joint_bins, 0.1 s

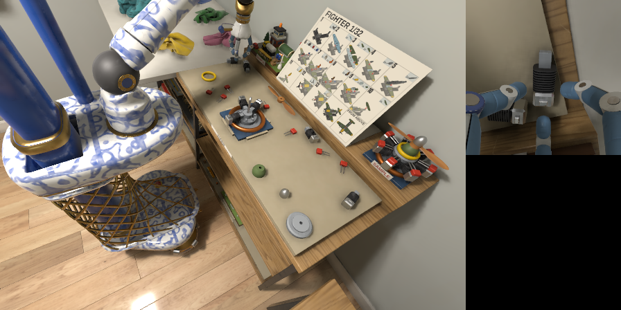R joints -17 53 17 63 -15 66 -12, 599 254 903, 0 0 -100, 71 71 0, 44, tips 0 -30 147, 26 15 147, -26 15 146. Torso joints 518. Base. Camera 52 -597 1451, 35 49 -80, 88 -47 10

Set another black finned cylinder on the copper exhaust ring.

128 129 128 129 128 126 129 69 128 130 128 126 127 128 130 127 128 128 128 128 128
